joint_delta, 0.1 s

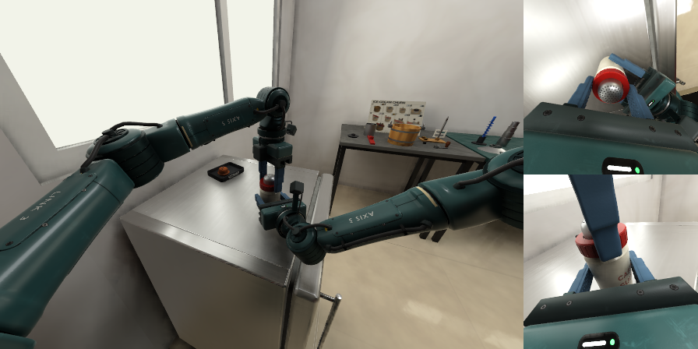R joints 105 11 -124 109 -3 -62 -56, 545 77 903, 87 48 -14, 49 -87 0, 59. L joints 101 15 -82 67 -83 104 7, 537 73 957, -1 0 -100, -72 -70 1, 60. Torso joints 252. Base. Camera 119 17 1208, 87 17 -47, 19 -98 0

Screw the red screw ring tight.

R500503499499493510502490 L501502498502504496606490 B500500500
